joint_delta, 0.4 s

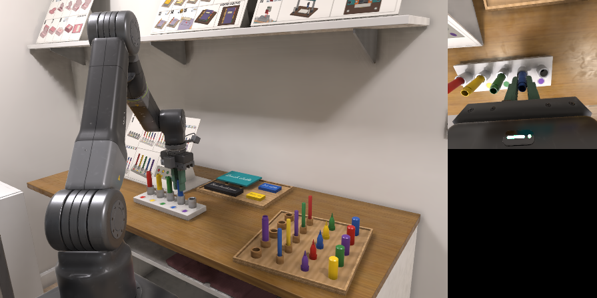R joints -34 43 85 0 52 35, 522 236 85, 0 0 -100, 0 -100 0, 17. Torso joints 480. Base. Camera -267 -615 529, 74 61 -27, 63 -78 -4

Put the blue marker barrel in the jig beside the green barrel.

R502500499505503495516 B500500500
